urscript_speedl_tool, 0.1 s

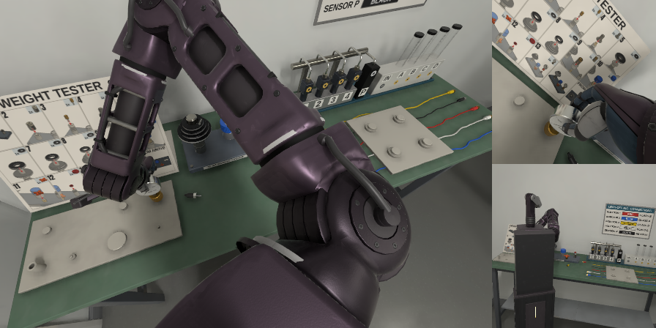R -259 463 249, 0 100 0, -35 0 94, 19, tips 13 23 104, 20 54 106, 5 54 105, -8 34 48, -18 35 44. Base. Head -50 56. Camera 568, 0 83 55, 100 0 0

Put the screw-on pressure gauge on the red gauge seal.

speedl(in_tool([-0.038, 0.079, -0.192, 0.02, 0.01, -0.08]), a=5)
rq_move(243)
set_thumb([0.000, 0.000, 0.000])
set_index([0.000, 0.000, 0.000])
set_middle([0.000, 0.000, 0.000])
set_ring([-0.010, 0.009, -0.007])
set_little([-0.003, 0.009, -0.010])
set_base([0.000, 0.000, 0.00])
set_head([0.00, 0.00])
